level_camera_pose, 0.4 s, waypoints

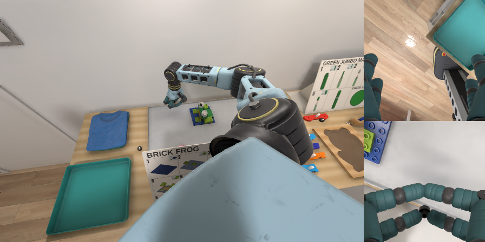R -34 599 530, 0 100 1, -80 1 -60, 0, tips 19 -6 108, 19 5 107, -19 11 108, -19 -11 109. L -527 307 -57, 0 100 0, 67 0 74, 112, tips 19 66 131, 19 -66 131, -19 -66 131, -19 66 131. Base. Head -48 55. Camera 677, 0 82 57, 100 0 0
R492650382500600501420501440000t500500500i500500500m500500500r500500500 L368577236500600500567500574112t500500500i500500500m500500500r500500500 B500500500 E500500

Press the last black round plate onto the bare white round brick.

R515644376501600500476500403000t500503498i500496497m500494496r500507496
